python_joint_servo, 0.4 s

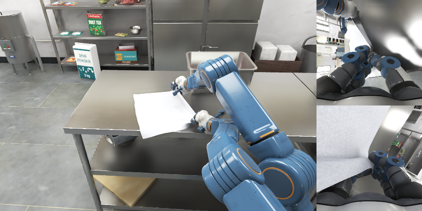R joints 47 42 -41 76 112 27 -119, 301 -844 42, 47 -67 -57, 50 -33 80, 0, tips 0 -5 110, 17 7 113, -16 7 113. L joints -57 90 41 68 43 -42 -53, 213 -563 46, 41 -81 -42, -55 15 -82, 0, tips 0 7 114, 17 -7 119, -17 -1 116. Torso joints 96. Camera 316 199 635, 7 -82 -56, -100 -7 -2
right.servo_j([0.824, 0.725, -0.709, 1.322, 1.953, 0.467, -2.070])
right.gripper.move(0.000)
right.move_thumb(0.000, -0.005, 0.110)
right.move_index(0.017, 0.007, 0.113)
right.move_middle(-0.016, 0.007, 0.113)
left.servo_j([-1.000, 1.567, 0.707, 1.183, 0.744, -0.729, -0.930])
left.gripper.move(0.000)
left.move_thumb(0.000, 0.007, 0.114)
left.move_index(0.017, -0.007, 0.119)
left.move_middle(-0.017, -0.001, 0.116)
torso.move(0.096)

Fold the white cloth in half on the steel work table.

right.move_thumb(0.000, 0.005, 0.101)
right.move_index(0.015, -0.003, 0.106)
right.move_middle(-0.015, -0.002, 0.106)
left.servo_j([-0.999, 1.566, 0.707, 1.185, 0.744, -0.728, -0.930])
left.move_thumb(0.000, -0.014, 0.099)
left.move_index(0.015, 0.015, 0.103)
left.move_middle(-0.015, 0.013, 0.105)
